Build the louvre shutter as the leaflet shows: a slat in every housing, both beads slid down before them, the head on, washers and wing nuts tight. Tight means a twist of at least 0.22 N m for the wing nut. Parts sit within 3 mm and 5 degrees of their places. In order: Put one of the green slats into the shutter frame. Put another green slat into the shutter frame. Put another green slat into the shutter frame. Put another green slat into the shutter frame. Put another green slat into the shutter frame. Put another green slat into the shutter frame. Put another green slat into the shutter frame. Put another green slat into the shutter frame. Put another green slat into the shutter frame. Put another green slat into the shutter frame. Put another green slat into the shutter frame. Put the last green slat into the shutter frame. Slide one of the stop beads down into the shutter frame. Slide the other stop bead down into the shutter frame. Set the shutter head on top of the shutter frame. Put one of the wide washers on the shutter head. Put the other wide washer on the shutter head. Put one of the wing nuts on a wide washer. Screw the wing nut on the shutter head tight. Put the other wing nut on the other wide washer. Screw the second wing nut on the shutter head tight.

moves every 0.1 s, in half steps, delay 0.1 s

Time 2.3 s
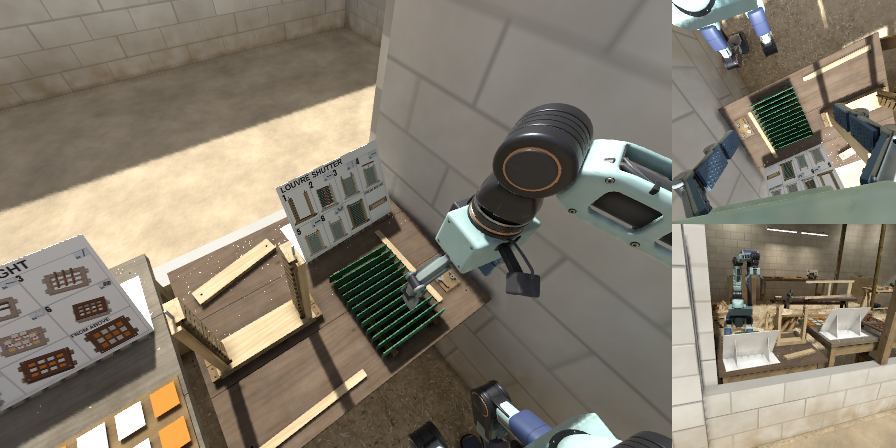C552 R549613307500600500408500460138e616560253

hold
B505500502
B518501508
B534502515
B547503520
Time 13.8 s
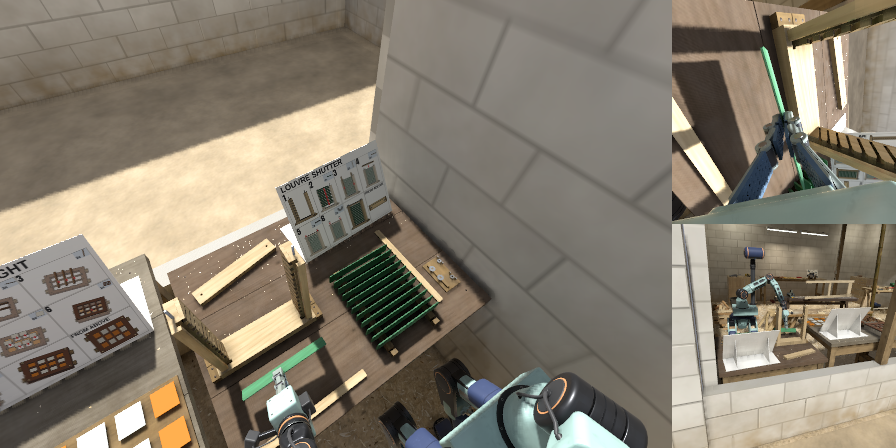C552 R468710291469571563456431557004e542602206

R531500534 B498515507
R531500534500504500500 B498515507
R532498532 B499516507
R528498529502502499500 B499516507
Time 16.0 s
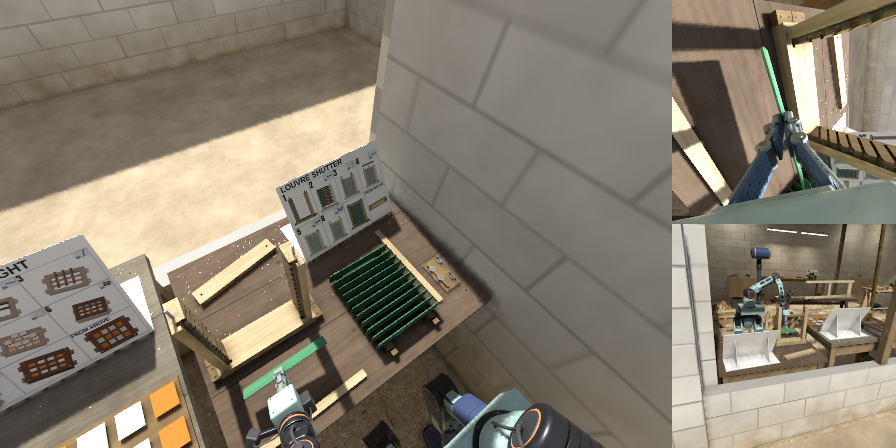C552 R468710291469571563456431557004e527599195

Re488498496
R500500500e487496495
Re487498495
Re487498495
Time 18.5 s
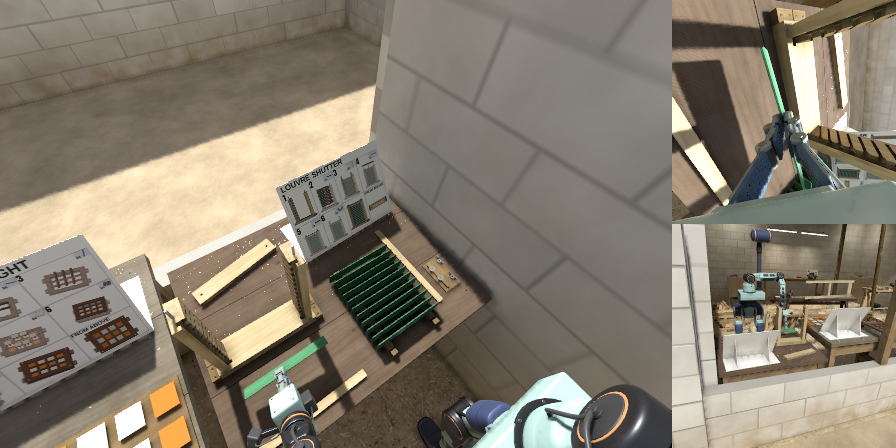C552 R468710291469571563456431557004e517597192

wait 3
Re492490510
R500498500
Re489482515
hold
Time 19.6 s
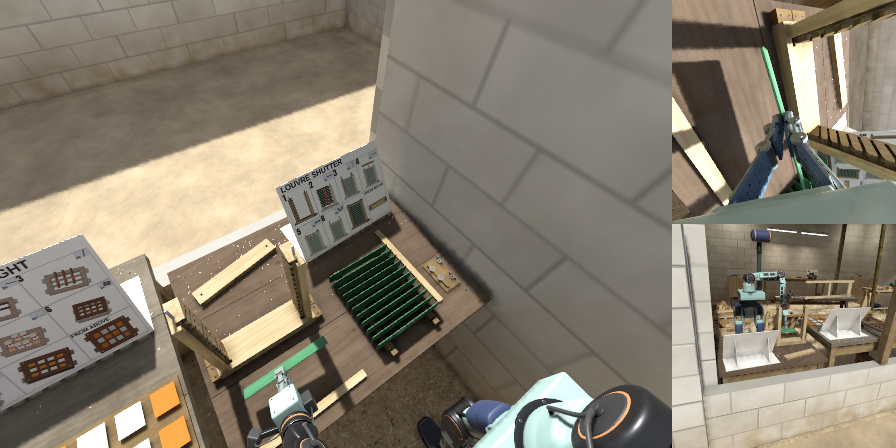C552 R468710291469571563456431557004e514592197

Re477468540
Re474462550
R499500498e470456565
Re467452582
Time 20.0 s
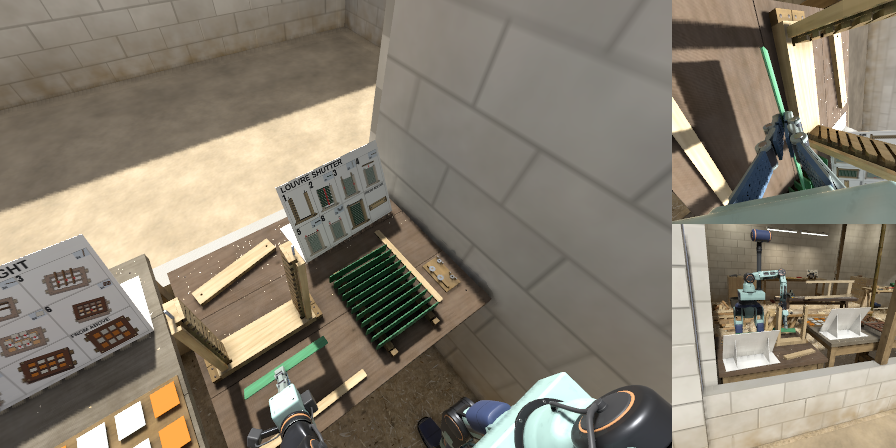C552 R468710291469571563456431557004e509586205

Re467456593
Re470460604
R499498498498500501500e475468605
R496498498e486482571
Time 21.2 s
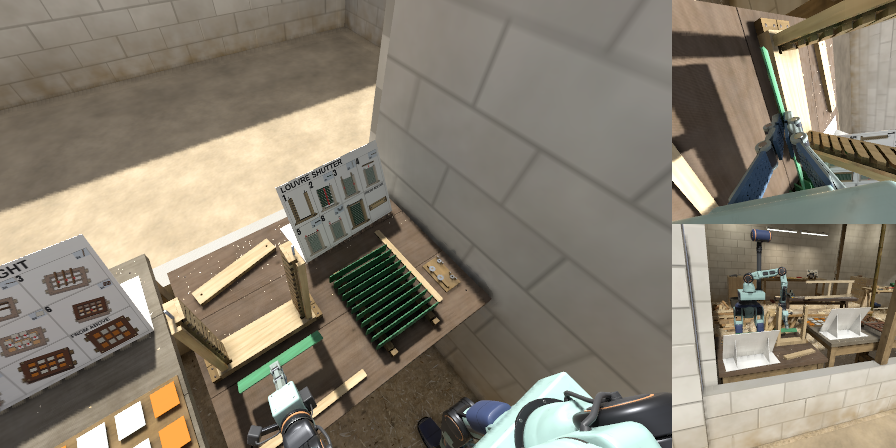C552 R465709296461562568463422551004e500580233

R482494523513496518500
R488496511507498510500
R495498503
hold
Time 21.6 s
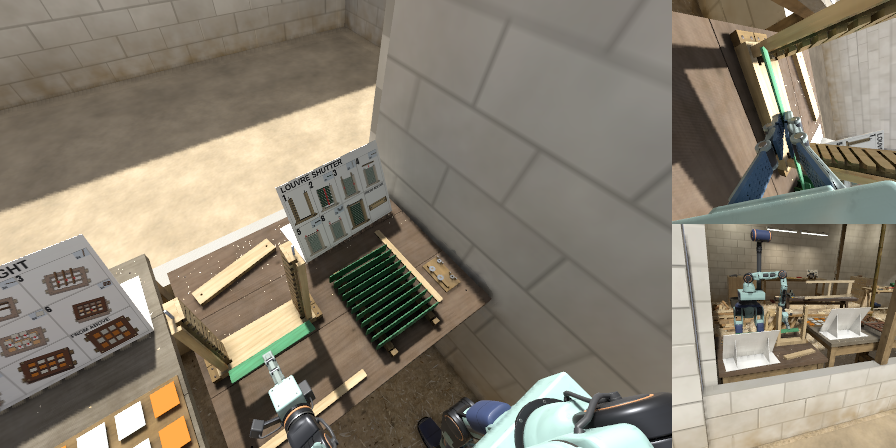C552 R460708301453550572472414542004e499587232

hold
hold
R490506517
R480512531501500502500
R476518536
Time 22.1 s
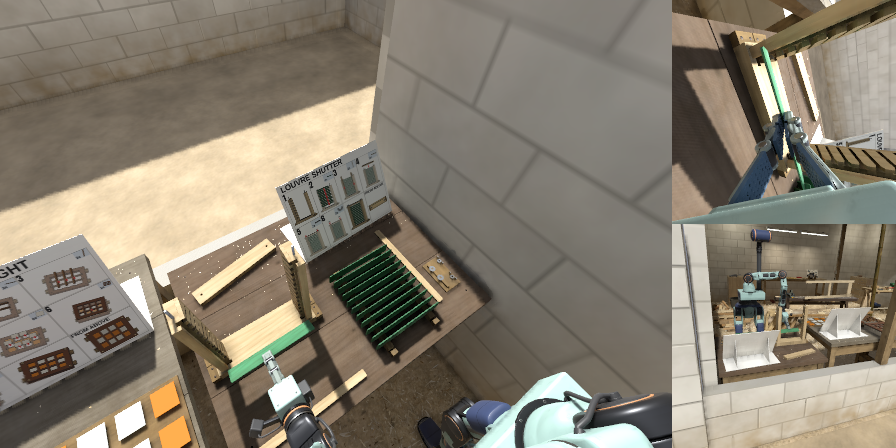C552 R460708302453550572472413542004e498588233

R480516531e495524513
R482516527
R484516523
R486518525
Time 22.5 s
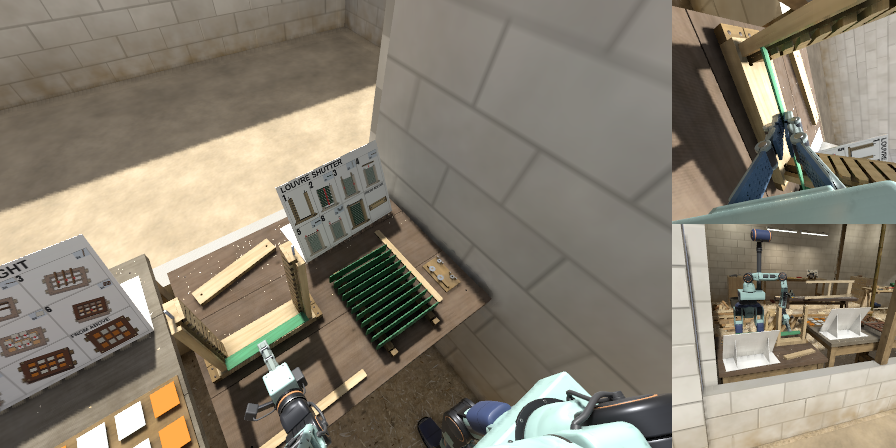C552 R455712309452549573473413541004e497593236

R484516526
R483520529
R483520529
R485518527
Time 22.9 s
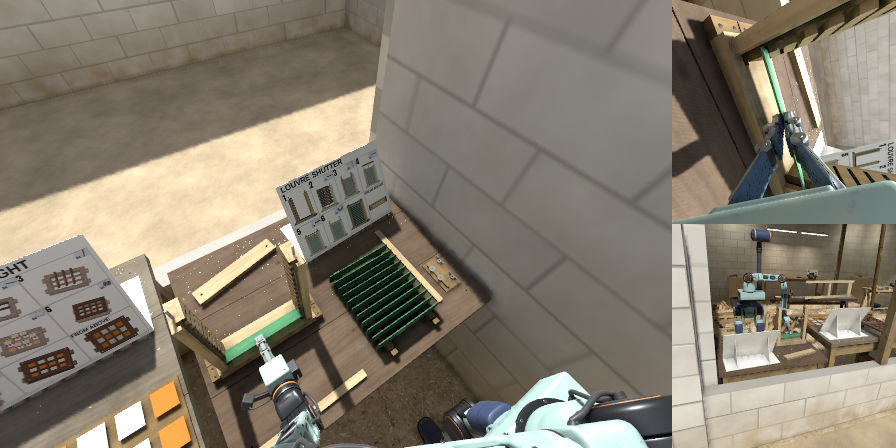C552 R451715315452549573473413541004e496597241

R489516522
R495510513
hold
hold
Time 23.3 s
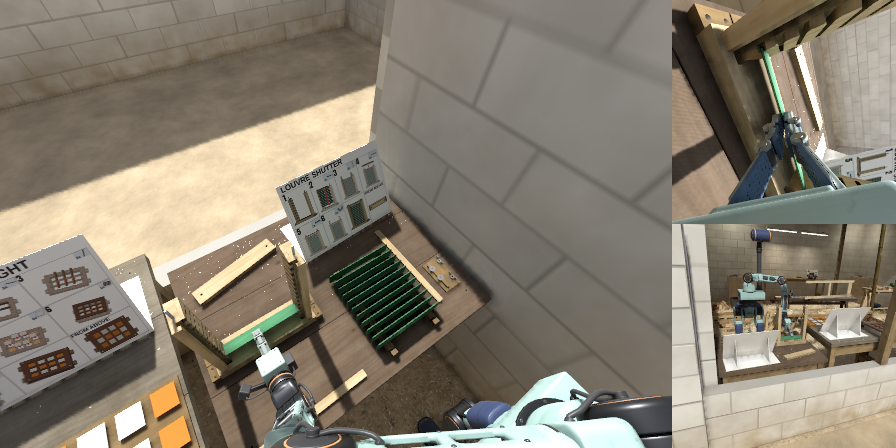C552 R448718319452549573473413541004e496601244

hold
R504502502500500500514
R504502502500500500506
hold
hold
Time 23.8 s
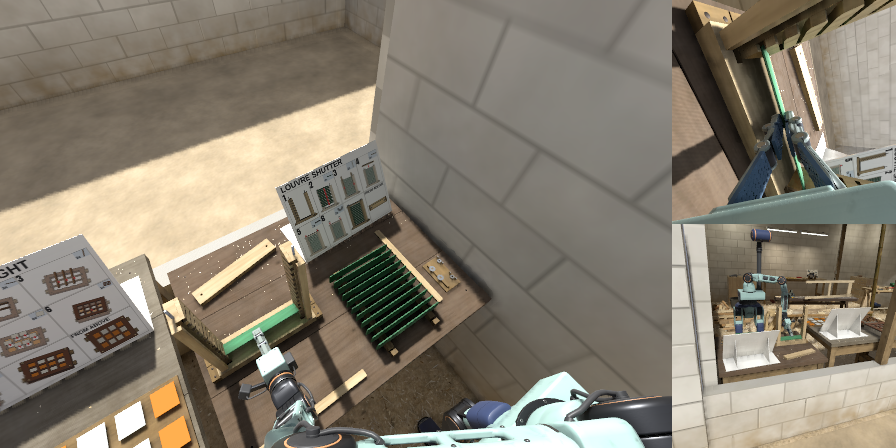C552 R449719319453549573473413541011e496601244

R508490487
R525476466499500498500
R550470463494502495500e504446475
R575476482488504486500
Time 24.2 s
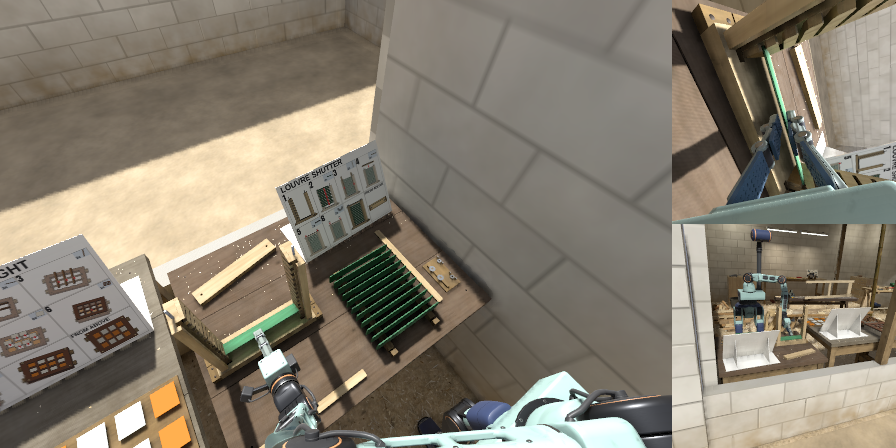C552 R451716316453550573472413542012e496598242

R593486508481506479500
R599494524477508474500
R601498530476510473500
R601500530476510473500e514442569
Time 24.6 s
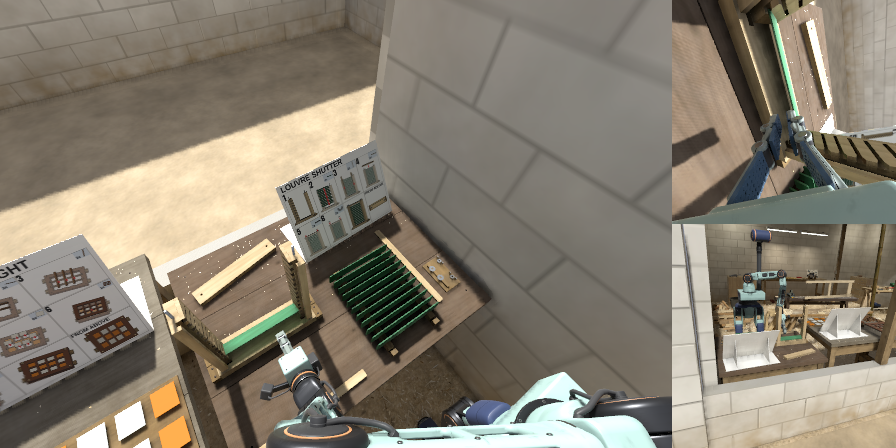C552 R470713315463564567464424553012e498583247

R601500530476508476500e517446573
R603498528474506477500e524448583
R602498524475504478500
R601496522475504481500
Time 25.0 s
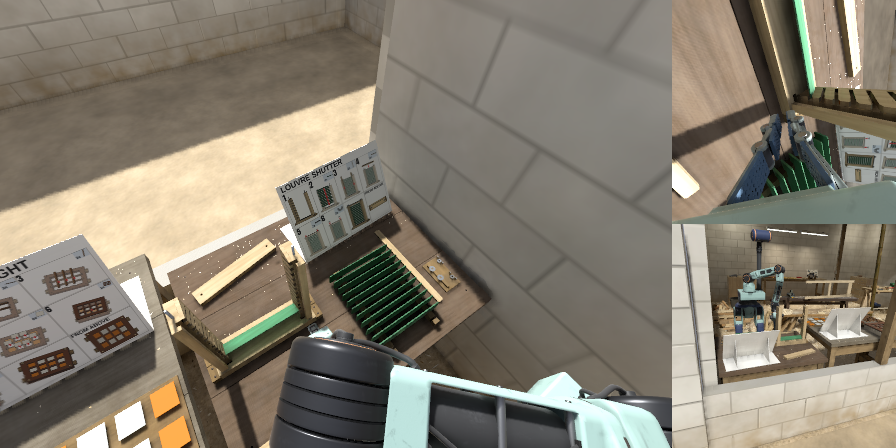C552 R492713321479581555455442568012e502571263

R600496518473502482500
R603496518473502485500
R600494514472500488500
R601494512472500488500
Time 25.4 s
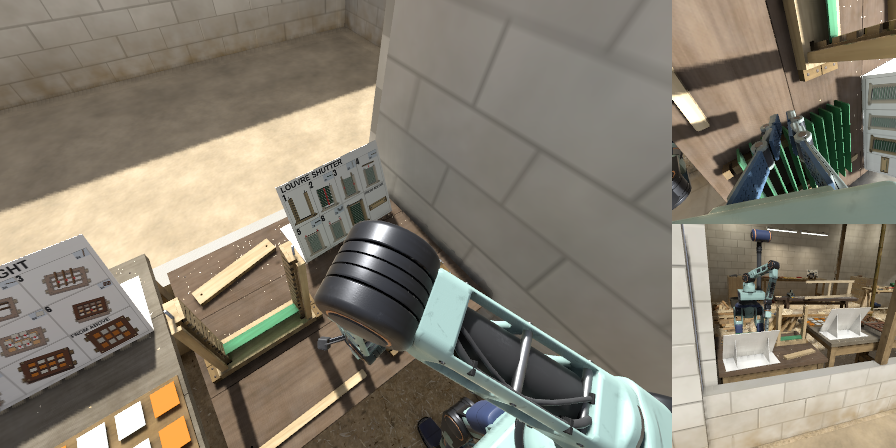C552 R514712325490592538450462578012e512562285

R600494511472500491500
R603492511470498492500
R603492508471498493500
R601492508471498493500
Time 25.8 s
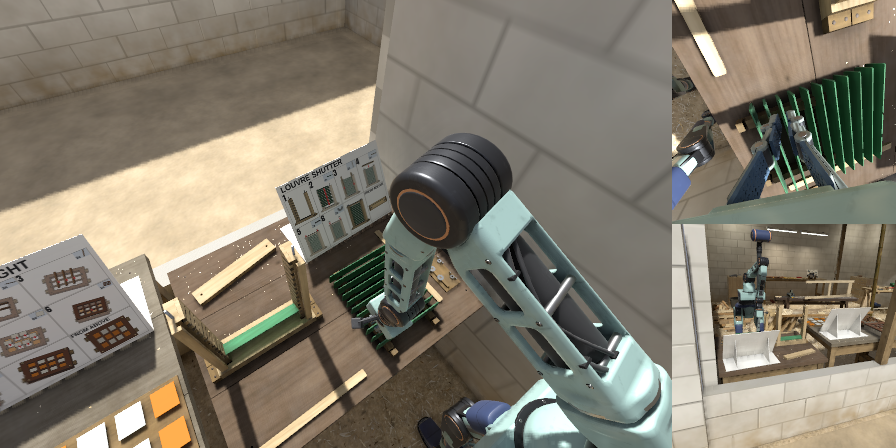C552 R536711326497598518448483583012e533555307

R585502507477498494500
R562518508482498495500
R533522502
R511512502496500498500
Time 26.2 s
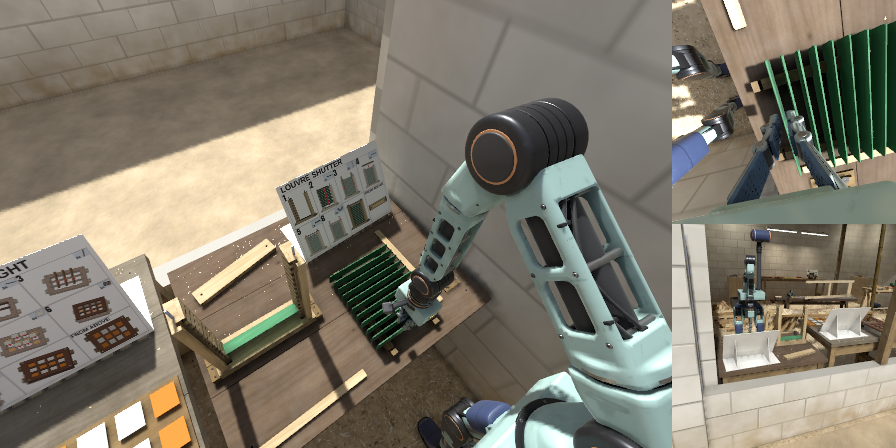C552 R555712327501600501446500584012e555554321

hold
hold
hold
hold
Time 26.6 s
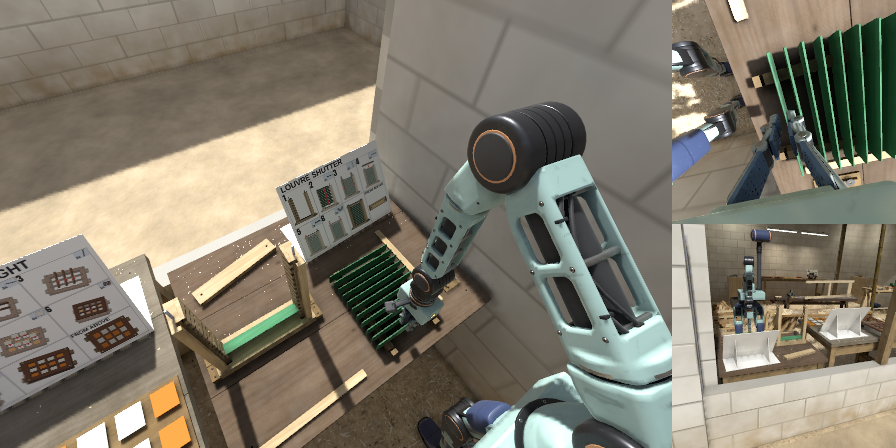C552 R556713327501600499446502584012e556556323

R502514503
R503528505
R502534503
R501530502
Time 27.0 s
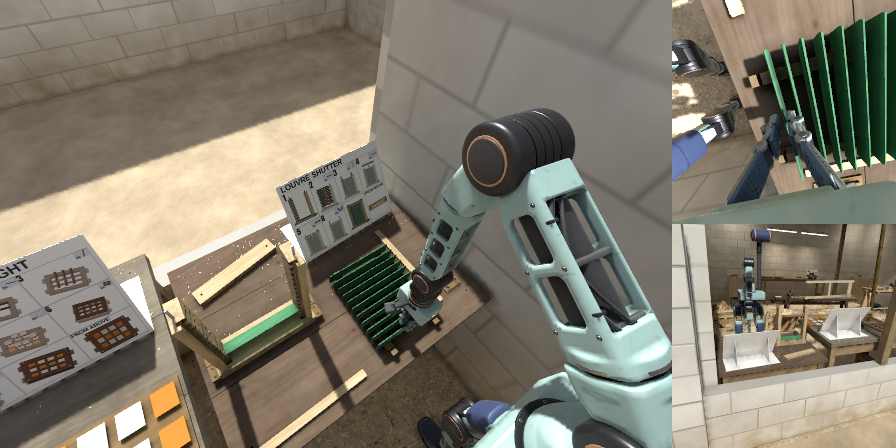C552 R557717328502600499446502584012e556559324

R500524500
R500516500
R500508500
R500502500
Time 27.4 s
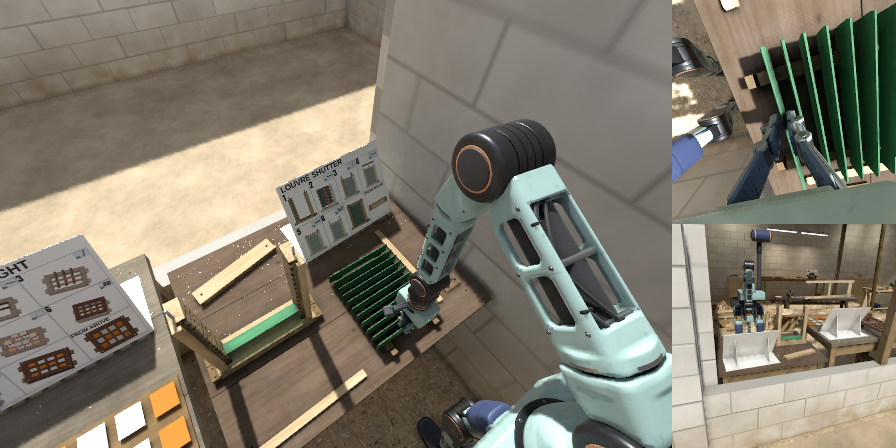C552 R557722328502600499446502584012e554564327

hold
R499500498501500502488
hold
hold
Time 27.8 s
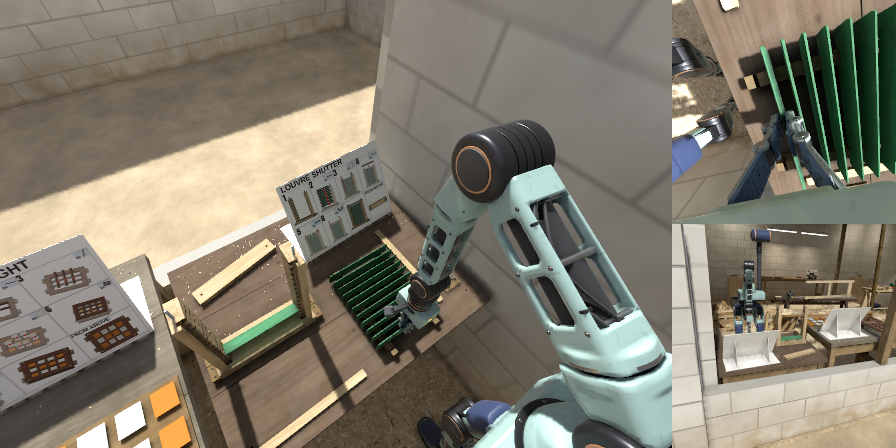C552 R557722328501600499446501584005e554564327

hold
hold
hold
R501468502
R497436500502500499500
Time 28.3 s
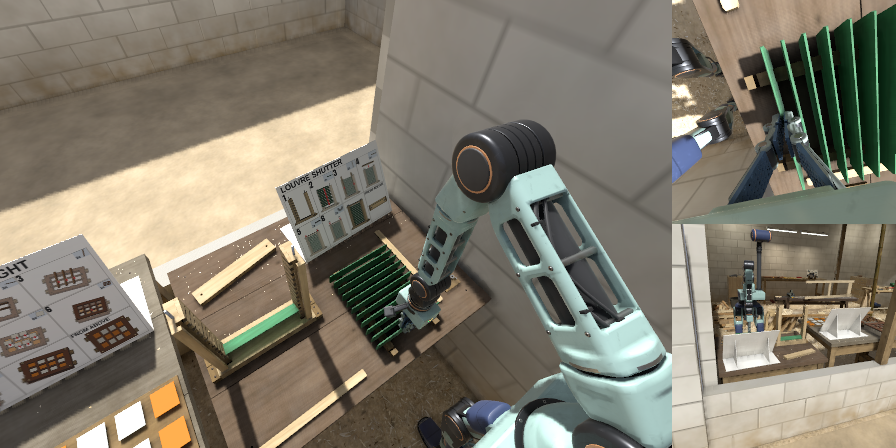C552 R557721328501600499446501584004e555564327

R478424493504500502500
R454432486510500508500
R427460480515500511500
R408488474517498515500e427492451
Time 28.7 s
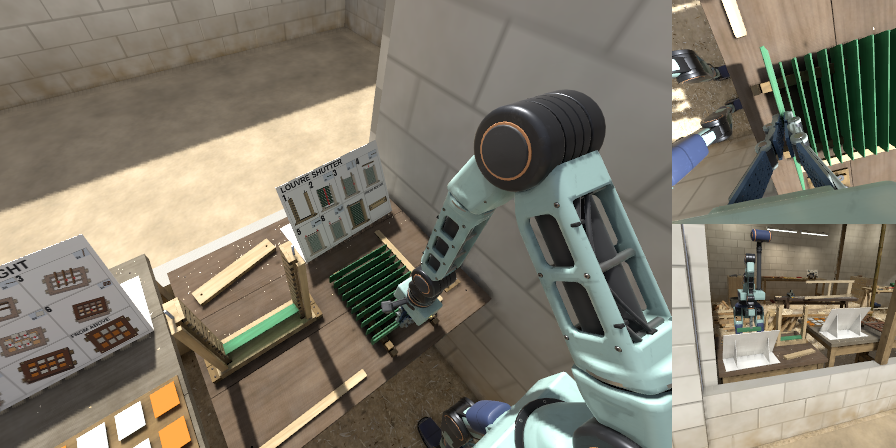C552 R550706326497600505446494584004e554550318

R399500470521498517500e413510448
R398502469523500518500e413516446
R402500471523500518500e418520442
R402500471523500518500e421522438
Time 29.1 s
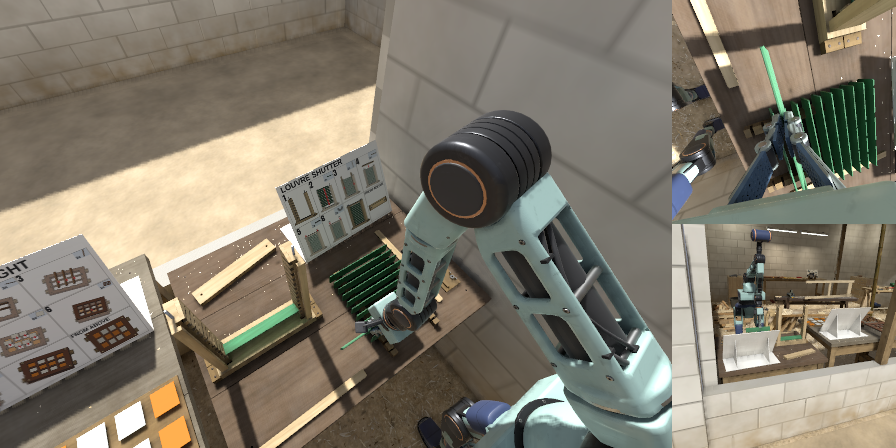C552 R528706321485597521447474581004e537550307

R402498471523500518500e422526430
R402498471525500519500e424528422
R402496471527500518500
R402494471527500518500
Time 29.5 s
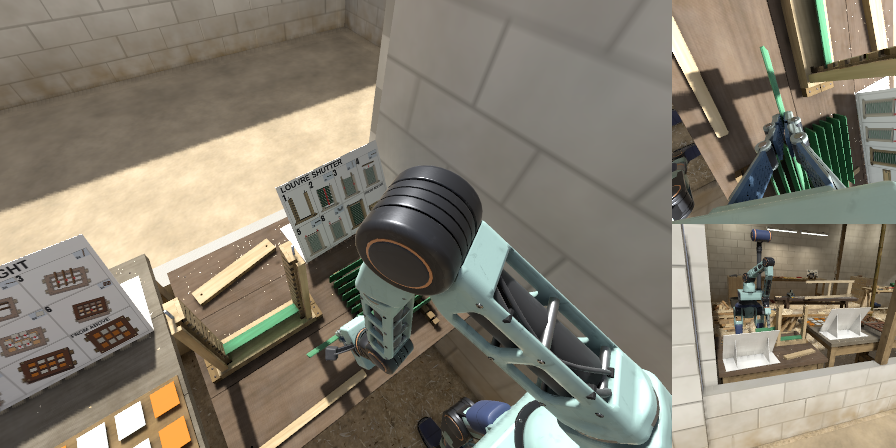C552 R506705315473588538452453574004e520556292

R402492471527500518500
R402492471528502519500
R402492471530502518500e453546404
R405492471530502518500e460548404
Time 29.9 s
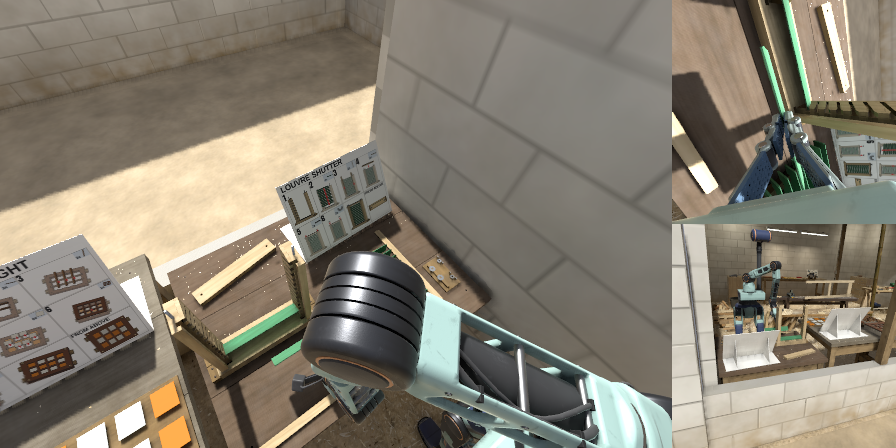C552 R485704309463574556460433563004e507563274

R407490472529502517500
R417490475526500516500
R429490479522500514500
R443492484518500512500
